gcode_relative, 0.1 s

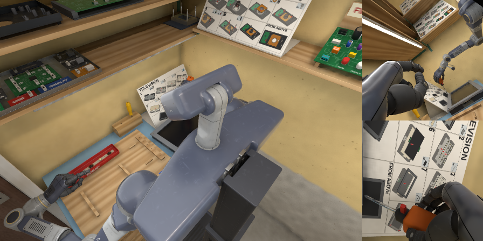R 571 -516 1012, 45 -69 -57, 83 56 -2, 35, tips 23 22 124, 22 73 126, 4 71 126, -13 69 121, -28 85 110. L 430 303 1041, 2 -84 -55, -1 55 -84, 0, tips 32 -78 95, 29 -110 121, 6 -40 64, -10 -38 59, -22 -38 54. Base. Camera -154 294 1828, 49 -49 -72, -72 -70 -1

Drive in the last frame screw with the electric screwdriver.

T1 G91 G1 X0.0 Y-0.4 Z1.7 A0.0 B0.0 C0.0 S19.8
T1 M100 (thumb) -1.8 0.8 0.0
